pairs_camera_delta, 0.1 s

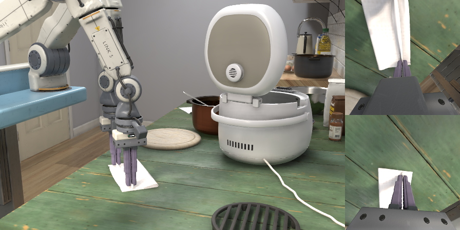R -109 172 979, 0 98 22, -93 8 -35, 2. L -171 138 1128, 0 97 22, -93 8 -35, 2. Camera 409, 0 -97 -23

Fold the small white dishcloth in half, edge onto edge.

R: position x=-7 y=+1 z=-2 grip=+16 | L: position x=-7 y=+1 z=-2 grip=+14
